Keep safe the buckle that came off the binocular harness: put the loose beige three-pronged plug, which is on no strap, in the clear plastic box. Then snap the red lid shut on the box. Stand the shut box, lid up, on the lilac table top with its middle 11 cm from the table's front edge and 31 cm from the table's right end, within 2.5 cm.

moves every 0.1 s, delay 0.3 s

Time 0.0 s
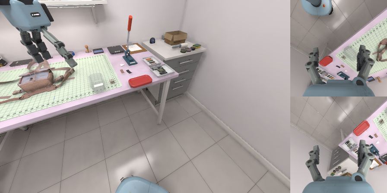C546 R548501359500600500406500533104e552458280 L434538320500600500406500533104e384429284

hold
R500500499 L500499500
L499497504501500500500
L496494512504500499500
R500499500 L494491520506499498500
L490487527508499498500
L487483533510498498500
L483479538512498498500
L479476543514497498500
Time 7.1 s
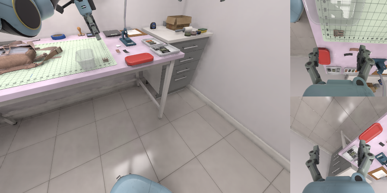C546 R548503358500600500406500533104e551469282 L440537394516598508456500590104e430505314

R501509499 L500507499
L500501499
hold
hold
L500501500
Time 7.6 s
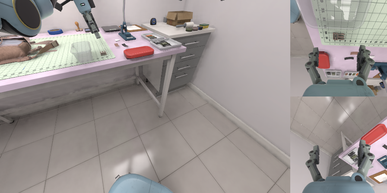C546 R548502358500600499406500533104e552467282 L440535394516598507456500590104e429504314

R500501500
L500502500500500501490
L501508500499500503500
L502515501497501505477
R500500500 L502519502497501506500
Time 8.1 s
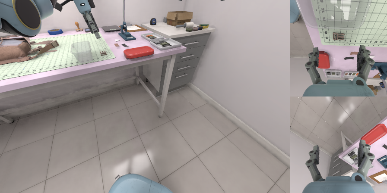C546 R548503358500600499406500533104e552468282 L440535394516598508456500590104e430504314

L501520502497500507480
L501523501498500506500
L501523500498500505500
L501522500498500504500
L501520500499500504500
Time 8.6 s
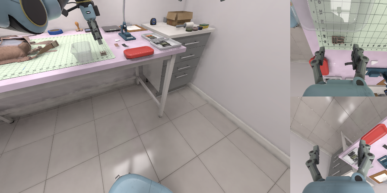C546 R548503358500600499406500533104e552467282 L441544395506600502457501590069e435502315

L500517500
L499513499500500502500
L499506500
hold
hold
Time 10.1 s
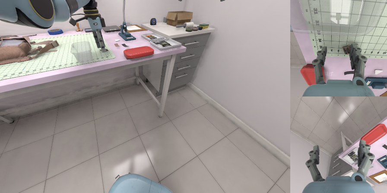C546 R548503358500600499406500533104e552467282 L441553397501600501453499588068e438500316

L499499512505487496500
L498499513506486496500
L499499512505487496500
L500499510505489497500
L500498507503493498503
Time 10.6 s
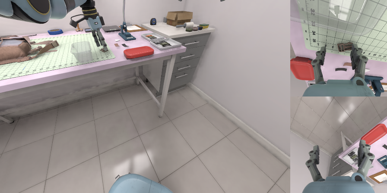C546 R548503358500600499406500533104e552468282 L440552403506599510435497576073e437498317

L500500502501497499503
L500499500500500500496
L500500499
hold
hold
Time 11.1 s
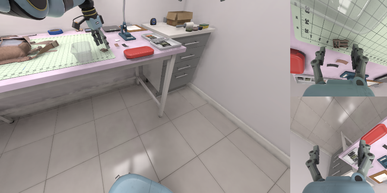C546 R548503358500600499406500533104e552468282 L440552406508598516425496566076e436497318

hold
R500500499e500502500 L500499499e499507499
R500503499
R500508500e500509501 L500499499e499511500
R500512500e501512501 Le498512500
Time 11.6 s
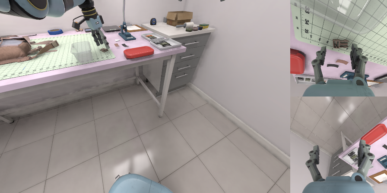C546 R548502358500600499406500533104e552467282 L440551406508598516426495567072e436497318

R500517499499500501500e501517501 Le498516501
R500520500e501519502 Le498516501
R501523500e501521502 Le498517503
R501525501499500500500e501523502 Le498518503
R500526500e501523502 Le499518503
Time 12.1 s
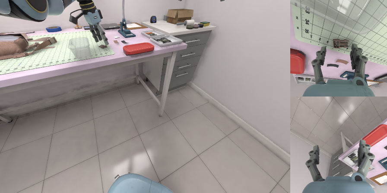C546 R548503358499600498406500533104e552467283 L440546406508598516426495567072e436496318

R500526500499500500500e501524502 Le499517503
R500524501e501522502 Le499514504
R500522500499500501500e501520502 Le500513503
R500519500e501517502 L500500500e500512503
R501515500e501514502 Le499509503
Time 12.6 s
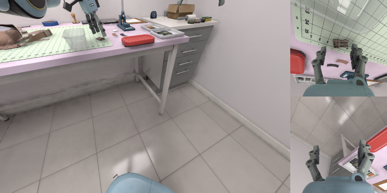C546 R548506358499600497406500533104e552469284 L440534406508598516426495567072e435495319

R501511500
R500505499500500500500
R500502499 L500500499
hold
hold
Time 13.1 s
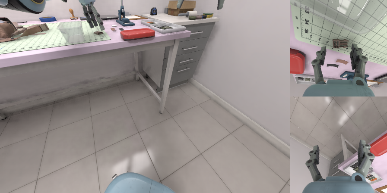C546 R548508358498600496406500533104e552471284 L440528406508598516426495567072e435494320

hold
L500500499500500500503
L499501500499499501503
L498502501497499502496
L497502501495499503500
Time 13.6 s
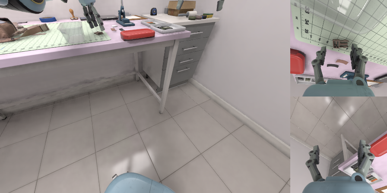C546 R548508359498600496406500533104e552471284 L440529406508598516426496567073e435494320

L497502500495499503491
L497502500496499502500
L497502500497499502500
L498502500497500502500
L499503499e503488503
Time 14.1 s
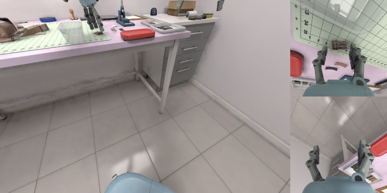C546 R548508359498600496406500533104e552471284 L438531406504600508424498566066e438484322

L500503499499500501500
L500504500500500501503
L500502501
L500504499500500500495
L500504499
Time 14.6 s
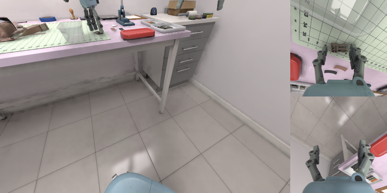C546 R548508359498600496406500533104e552471284 L438532406502600505424498566069e439477323

L500505500
L500504500
L501504499
L500499499
L499499500
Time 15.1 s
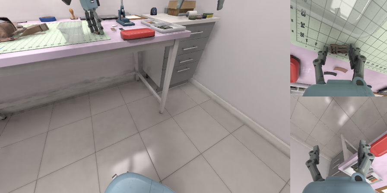C546 R548508359498600496406500533104e552471284 L438534406502600505424498565063e439476324

hold
hold
hold
hold
L500499499500500500492
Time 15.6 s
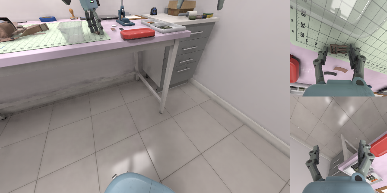C546 R548508359498600495406500533104e552471284 L438534406502600505424498565064e439477323

hold
hold
L500500500
L500500500500500500495
hold
L500500500
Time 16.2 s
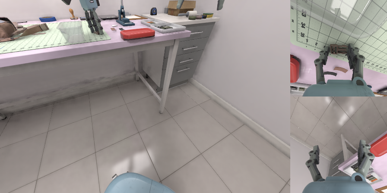C546 R548508359498600496406500533104e552471284 L438534406502600505424498565056e439478323

L500500500501500500497
L500500500501500500493
hold
hold
hold
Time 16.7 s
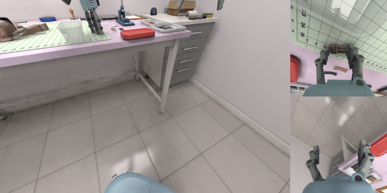C546 R548508359498600495406500533104e552471284 L438534406502600505424498566052e439479323

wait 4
L500498499
L500495498
L500494496
L501494494500501500500
L500496493500503500500
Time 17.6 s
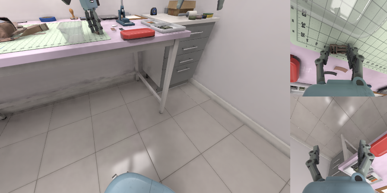C546 R548508359498600495406500533104e552471284 L438533406502600505424498565051e439481323

L499496492500505500500
L499497491501506499500
L499498491501505499500
L499499494500503500500
hold
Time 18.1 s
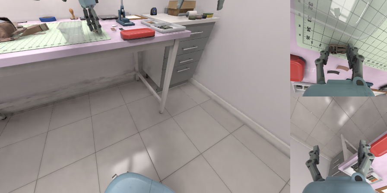C546 R548508359498600495406500533104e552471284 L438531402503600506429497570051e437491321

hold
hold
hold
R500494499e500494499 L500494499e500496499
R500486499e500483498 L500486499e500487499
R500477499e500472498 L500477499e500478499
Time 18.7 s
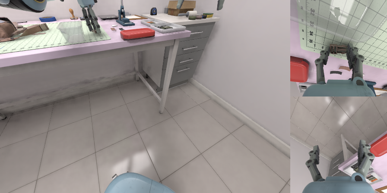C546 R548508359498600496406500533104e552471284 L437531401503600506431497572051e436493320

R500474499e500466497 L500473499e500474499
R500476500e500465497 L500476500e500475499
R500482500e500470497 L500483500e500479498
R500484500e500469497 L500485500e500481498
R500484499e500471497 L500484499e500482498
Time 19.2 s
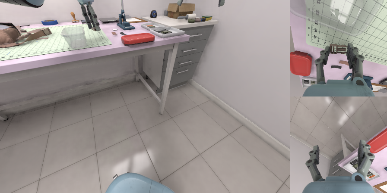C546 R548505359498600496406500533104e553464283 L438528401503600507431497572051e436491320

R500481499e500475497 L500483499e500481498
R500480499501500500500e499479498 L500483499e500480498
R500479500e499480498 L500483500e500479498
R500482499e499481498 L500485500e500480498
R500489499e499486499 L500491500e500484498
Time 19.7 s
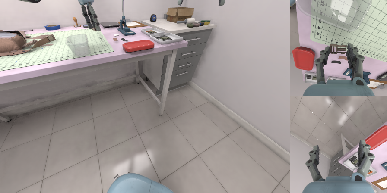C546 R549505359498600496406500533104e553459282 L438529401503600506431497572051e437489320

R500496499500500500500
hold
hold
hold
L499498498
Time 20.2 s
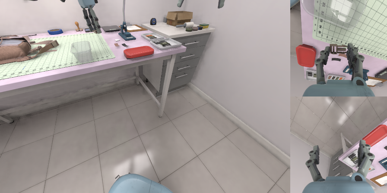C546 R549507359498600496406500533104e553460282 L438531402503600506431497572051e437489320

L496499494501503499500
L492501489501505499500
L487502484501507499500
L486502480501508499500
L485503479501509499500
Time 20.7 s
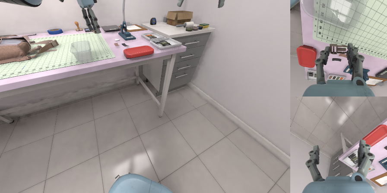C546 R549506359498600497406500533104e553460282 L436531400504600508433497574051e434494318

L484505479501509499500
R500499500 L483506479501509499500
L483507479501509499500
L484508481500508499500
L486508483500507499500
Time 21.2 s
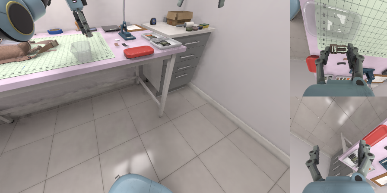C546 R549506359498600497406500533104e553460282 L428533390506599510445495584051e422508310

L488508485500506499500
L491507488500505499500
L495504493
L498501497
hold
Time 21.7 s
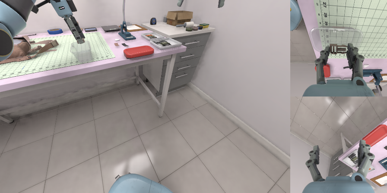C546 R549506359498600497406500533104e553460282 L422538381509599510456495590051e411514303

hold
L500504499499500500500
L500509499499500501500
L500513499499500501500
L500514499498500502500
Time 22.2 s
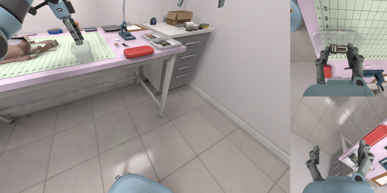C546 R549506359498600497406500533104e553460282 L421538381509599510456495590051e410514303

L499514500
L499515500498500502500
L499515500
L500514499499500502500
L500512499499500502500
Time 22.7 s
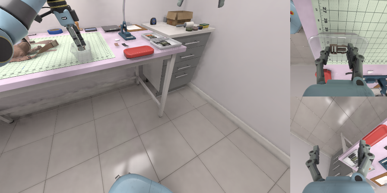C546 R549506359498600497406500533104e553460282 L421547381507600506457497590051e413516302

L500510499
L500506500499500501500
hold
hold
hold
